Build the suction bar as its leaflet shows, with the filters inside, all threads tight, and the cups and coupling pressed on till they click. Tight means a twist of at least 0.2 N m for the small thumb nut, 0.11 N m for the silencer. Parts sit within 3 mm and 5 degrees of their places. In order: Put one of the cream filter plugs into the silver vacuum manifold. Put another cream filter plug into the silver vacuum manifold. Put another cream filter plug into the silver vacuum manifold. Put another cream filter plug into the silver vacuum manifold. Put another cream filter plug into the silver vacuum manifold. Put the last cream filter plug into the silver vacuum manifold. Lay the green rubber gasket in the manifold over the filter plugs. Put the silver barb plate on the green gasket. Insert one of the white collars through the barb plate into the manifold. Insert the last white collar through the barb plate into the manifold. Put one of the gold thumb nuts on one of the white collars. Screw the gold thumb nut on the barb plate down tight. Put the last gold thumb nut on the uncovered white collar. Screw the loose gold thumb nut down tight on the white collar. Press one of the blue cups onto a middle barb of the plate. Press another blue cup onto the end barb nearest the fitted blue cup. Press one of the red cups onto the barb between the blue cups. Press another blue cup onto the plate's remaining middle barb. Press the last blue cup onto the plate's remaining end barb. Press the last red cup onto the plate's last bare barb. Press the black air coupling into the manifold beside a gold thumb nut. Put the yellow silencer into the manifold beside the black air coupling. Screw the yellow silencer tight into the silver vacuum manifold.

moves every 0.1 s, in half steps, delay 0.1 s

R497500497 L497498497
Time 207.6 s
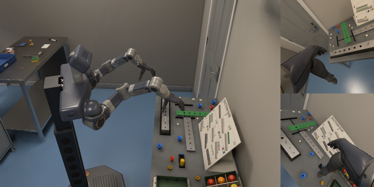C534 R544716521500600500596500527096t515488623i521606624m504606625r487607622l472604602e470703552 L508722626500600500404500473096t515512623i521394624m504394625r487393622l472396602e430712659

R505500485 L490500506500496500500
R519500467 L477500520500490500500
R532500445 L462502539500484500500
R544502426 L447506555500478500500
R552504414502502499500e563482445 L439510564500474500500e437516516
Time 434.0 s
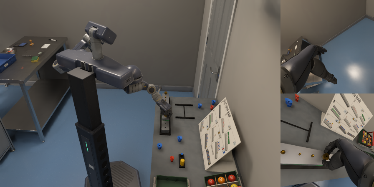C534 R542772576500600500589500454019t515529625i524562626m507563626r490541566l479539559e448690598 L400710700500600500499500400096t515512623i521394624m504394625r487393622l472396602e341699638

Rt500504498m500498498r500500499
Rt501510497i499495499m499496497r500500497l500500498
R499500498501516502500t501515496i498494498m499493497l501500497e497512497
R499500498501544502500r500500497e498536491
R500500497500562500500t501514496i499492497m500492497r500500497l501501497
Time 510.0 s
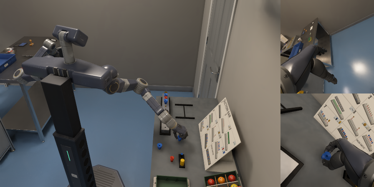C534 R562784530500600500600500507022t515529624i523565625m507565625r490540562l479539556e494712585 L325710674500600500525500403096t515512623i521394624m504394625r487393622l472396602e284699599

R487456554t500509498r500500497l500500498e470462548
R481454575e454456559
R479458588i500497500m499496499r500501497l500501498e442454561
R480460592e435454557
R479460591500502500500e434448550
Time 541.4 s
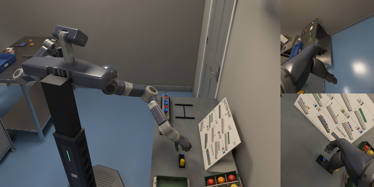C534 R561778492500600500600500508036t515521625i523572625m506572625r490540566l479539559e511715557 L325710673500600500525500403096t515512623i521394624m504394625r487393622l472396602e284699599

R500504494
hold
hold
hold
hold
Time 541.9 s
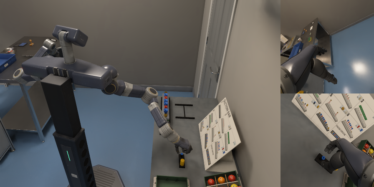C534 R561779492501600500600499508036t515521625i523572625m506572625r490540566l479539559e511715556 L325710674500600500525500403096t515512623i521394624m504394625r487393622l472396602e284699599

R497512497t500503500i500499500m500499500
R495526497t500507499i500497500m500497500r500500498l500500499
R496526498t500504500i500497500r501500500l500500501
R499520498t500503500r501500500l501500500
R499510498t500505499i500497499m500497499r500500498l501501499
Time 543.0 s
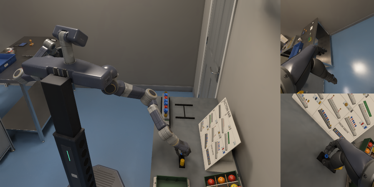C534 R561784492501600500600499508020t515530624i523565625m506565625r490540566l479539560e510718556 L325710674500600500525500403096t515512623i521394624m504394625r487393622l472396602e284699599

Rt500503500i500496500m500496500
Rt500503500i500496500m500496500
Ri500496500m500496500
Rt499503500i500495500m500495500
Rt499499500i500495500m500495500
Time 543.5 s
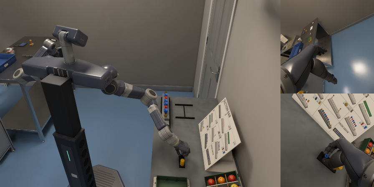C534 R561784492501600500600499508011t515533624i524559626m506559625r490540566l479539560e510718555 L325710674500600500525500403096t515512623i521394624m504394625r487393622l472396602e284699599

Ri500499500m501500500
Rt501509497i499497498m500498498r500500499l500500499
Rt502518494i499495497m499495496r500500497l500500497
Rt503522492i498492496m499491495l501500497
R499498498t502519493i498491497r500500497
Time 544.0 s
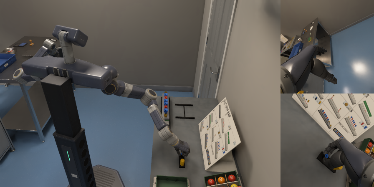C534 R561784492501600500600499508007t515536623i524559625m506558624r490540564l479539557e510718555 L325710674500600500525500403096t515512623i521394624m504394625r487393622l472396602e284699599

R498486501i498490497r500500497l501501497
R498470507
R493462519r500500497l500500498e503480527
R489460533i498490496r500500497l500500498
R484464557
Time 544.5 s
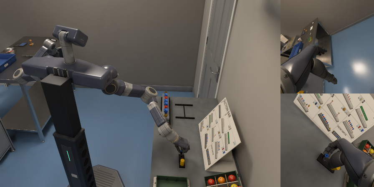C534 R559777496501600500600499508007t515536623i524558625m506558624r490540560l479540554e509715561 L325710674500600500525500403096t515512623i521394624m504394625r487393622l472396602e284698599

R476470579
R474474592501502502500r500501498l500501498e455484588
R474478595e448478589
R474482595e439478585
R473486593500500500500m500492497r499501499l500501499e432476581
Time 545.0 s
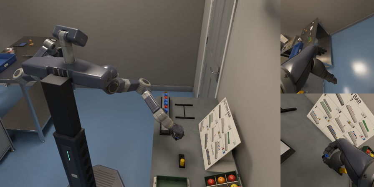C534 R553770521501600500600499507007t515536623i523558625m506558624r491541557l479541551e496711584 L324710674500600500525500403096t515512623i521394624m504394625r487393622l472396602e284698599

R471488595e426472576
R473490596e419468571
R474496598r500502499e415466561
R475498596500502500500e413464553
R474502592e416460544
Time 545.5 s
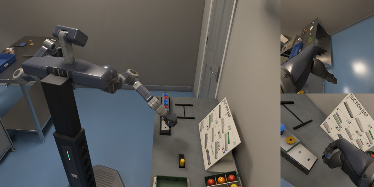C534 R545768548501600499600499506007t515536623i523558625m506558625r490543556l478542551e473702602 L324710674500600500525500403096t515512623i521394624m504394625r487393622l472396602e284698599

R475506586501500502500
R482514567
R489520545
R494514521
hold
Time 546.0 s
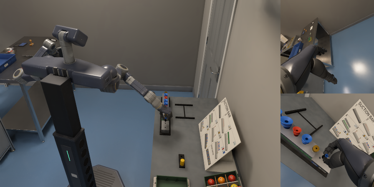C534 R540771564501600500600499506007t515536623i523558625m506558625r490543556l478542551e460697607 L324710674500600500525500403096t515512623i521394624m504394625r487393622l472396602e284699599

hold
hold
hold
R500506497500500494500
R500512497502500490500
R499514496502500493500
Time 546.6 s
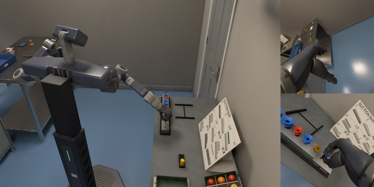C534 R541773564504600500600496506007t515536623i523558625m506558625r490543556l478542551e457700607 L324710674500600500525500403096t515512623i521394624m504394625r487393622l472396602e284699599

R500514497
R502514499
R500512497
R500508497
hold
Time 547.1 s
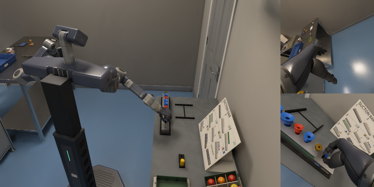C534 R541776564505600500600495506007t515536623i523558625m506558625r490543556l478542551e456703606 L324710674500600500525500403096t515512623i521394624m504394625r487393622l472396602e284699599

hold
hold
R500508497t503520492i498488495m499490495
R500514497t503521492m499489495
R499518498
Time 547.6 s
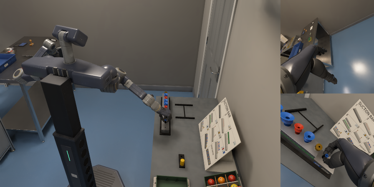C534 R541776564506600500600494506007t515536623i524558625m506557624r490543556l478542551e456704606 L324710674501600500525500403096t515512623i521394624m504394625r487393622l472396602e284699599

R499522498
R500526500e502506499
R500526500
R500524500t502522491i498489496
R499518498
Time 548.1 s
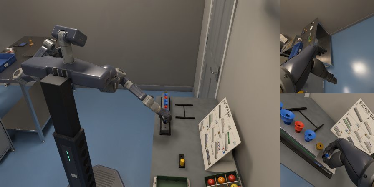C534 R540778564506600500600494506006t515537623i525558625m506557624r490543556l478542551e456705605 L324710674501600500525500403096t515512623i521394624m504394625r487393622l472396602e284699599

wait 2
R500506500
R500496500t502519493i497490497m500491496
R502496499
hold
R499496498
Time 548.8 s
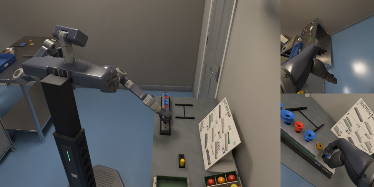C534 R541778564505600500600495506007t515537623i524558625m506557625r490543556l478542551e456704606 L325710674500600500525500403096t515512623i521394624m504394625r487393622l472396602e284699599

Rt502518493
Rt501513495i498492497m500493496
Rt500505499i499497499m500498499
Rt500499500i500501500m500501500
Rt500498500i500502500m500502500
Rt500497500i500503500m500503500
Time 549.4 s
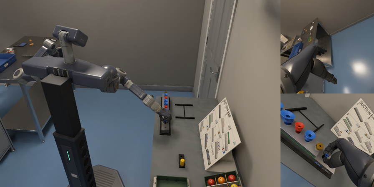C534 R540777564505600500600495506011t515535624i524561626m506560626r490543556l478542551e456704606 L324710674500600500525500403096t515512623i521394624m504394625r487393622l472396602e284699599

Rt500496500i500504500m500504500
Rt500488501i500511500m500513500r500498504l500498504
Ri500510500l500499503
Rt500491501m500508500r500498507l501498506
Rt500496500r500500504
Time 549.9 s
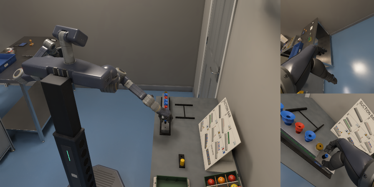C534 R540777564505600500600495506035t515523625i524572626m506573626r490541560l478540554e456704606 L324710674500600500525500403096t515512623i521394624m504394625r487393622l472396602e284699599

Rr500500502l500500503
Rr500500502l500500502
R500498497r500500502l500500502
R500484494
R504466489r500500502
R507460472
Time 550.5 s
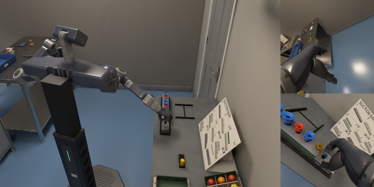C534 R540775564505600500600495506037t515521624i524573626m506573626r490541565l478539559e457702606 L324710674500600500525500403096t515512623i521394624m504394625r487393622l472396602e284699599

R510466454r500499501e537494497
R515476429e561510484
R520484408501500502500
R524490397500500503500
R524492397e590534448
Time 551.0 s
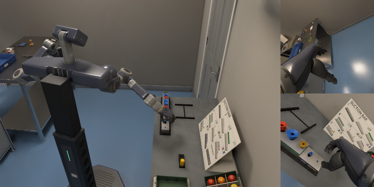C534 R544767546504600500600495506037t515521624i524573626m506573626r490540566l478539559e474707600 L324710674501600500525500403096t515512623i521394624m504394625r487393622l472396602e284699599

R522496395e590528439
R522498395501500502500e587528432
R521500396500498503500e580524424
R521504396e573520420
R522506395e566516415
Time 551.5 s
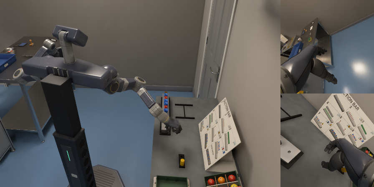C534 R550767518502600500600498507037t515521624i524573626m506573626r490540566l478539559e498714580 L324710674501600500525500403096t515512623i521394624m504394625r487393622l472396602e284699599

R521508396500500500500e558512412
R521512396e551506410
R521516396498500501500e544504408
R521518399e536502407
R517518408e527500412
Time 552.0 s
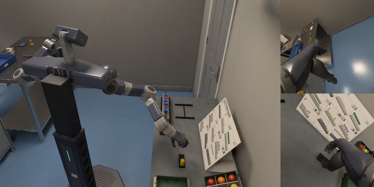C534 R556770490501600500600499508037t515521624i524573626m506573626r490540566l478539559e512716554 L325710674500600500525500403096t515512623i521394624m504394625r487393622l472396602e284699599

R513522430500500500500
R510524454
R504516478
R501504492
R499500498
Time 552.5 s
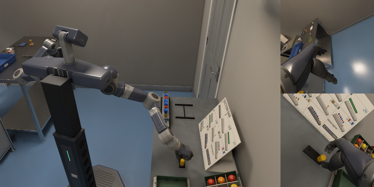C534 R559775476500600500600500508037t515521624i524573626m506573626r490540566l478539559e514716543 L325710674500600500525500403096t515512623i521394624m504394625r487393622l472396602e284699599

hold
hold
hold
hold
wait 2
R496516498
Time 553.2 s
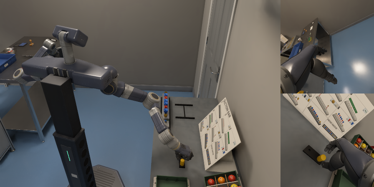C534 R559775476500600500600500508037t515521624i524573626m506573626r490540566l478539559e514716543 L325710674500600500525500403096t515512623i521394624m504394625r487393622l472396602e284699599

R494530500
R497530500
R500522500
R499514498
hold
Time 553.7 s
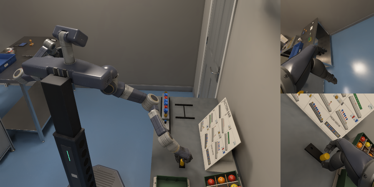C534 R559782476500600500600500508037t515521624i524573626m506573626r490540566l478539559e512719542 L325710674500600500525500403096t515512623i521394624m504394625r487393622l472396602e284699599

hold
hold
Rt500509500i500490500m500491500
Rt500512500i500487500m500488500
Rt500512500i499487500m500487500
Rt500504500m500494500
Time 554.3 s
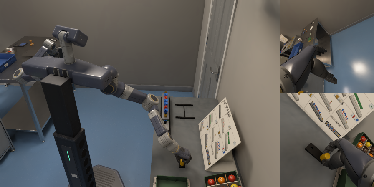C534 R559782476500600500600500508019t515529625i524562626m506564626r490540566l478539559e512719542 L325710674500600500525500403096t515512623i521394624m504394625r487393622l472396602e284699599

Rt500504498i499498498m500498498
Rt501510497i499496498m500497497r500501498l501500499
Rt502516495i499494498m500495497r500500497l501500497
Ri499493498r500500497
R499490498i499492497m500492497r500500497l501500497
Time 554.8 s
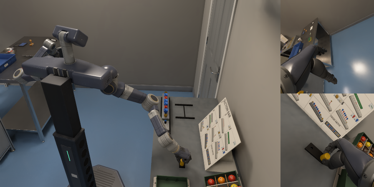C534 R559782476500600500600500508018t515530624i524562626m506563625r490540563l479539557e512719542 L325710674500600500525500403096t515512623i521394624m504394625r487393622l472396602e284699599

R497476503500502500500t501514496r500500497e506486510
R495464515r500500497l500500498
R491458532500504500500
R487460554500508500500r500500497l500500498
R481466578500512500500e479492591
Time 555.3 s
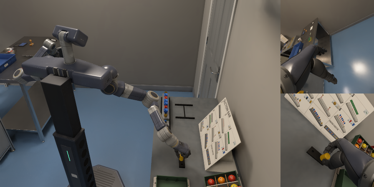C534 R557773484501600500600499504017t515530624i524561625m506563625r490540559l479539554e511717552 L325710674500600500525500403096t515512623i521394624m504394625r487393622l472396602e284698599

R476472593501512502500e466490604
R474476598501514502500r500501498l500501499e455486606
R474478598501514502500e445482604
R474482598501514502500e437478601
R474486598500514500500i498493498r499501499l500501499e427472596
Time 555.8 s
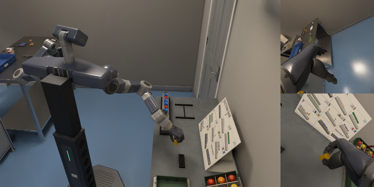C534 R550767511500600500600499490017t515530624i524561625m506563625r491541557l479540552e498712581 L325710674500600500525500403096t515512623i521394624m504394625r487393622l472396602e284698599

R475488599500514500500e418466591
R475492599501514502500e412458585
R474494600501514502500i499492498r500502499e409448575
R475498599500512500500e407444563
R477502595500512500500
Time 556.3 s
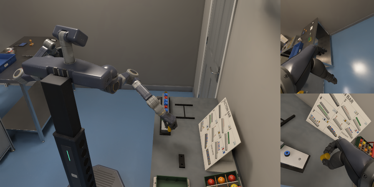C534 R543765539501600500597499477017t515530624i524561626m506563625r490543556l478541551e473700603 L324710674500600500525500403096t515512623i521394624m504394625r487393622l472396602e284699599

R481510581501512502500
R486516560501508502500
R492518536500504500500
hold
hold
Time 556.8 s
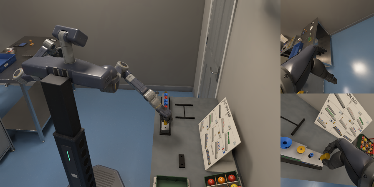C534 R540768553501600500596499471017t515530624i524561626m506563625r490543556l478541551e461692608 L324710674500600500525500403096t515512623i521394624m504394625r487393622l472396602e284699599

hold
hold
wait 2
R502500496
hold
hold
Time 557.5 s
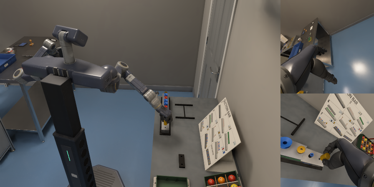C534 R540768553501600500596499471017t515530624i524561626m506563625r490543556l478541551e461693608 L324710674500600500525500403096t515512623i521394624m504394625r487393622l472396602e284699599

hold
R502506499501500502500
R502514499
R500516497503500500500
R500514497
R500514497
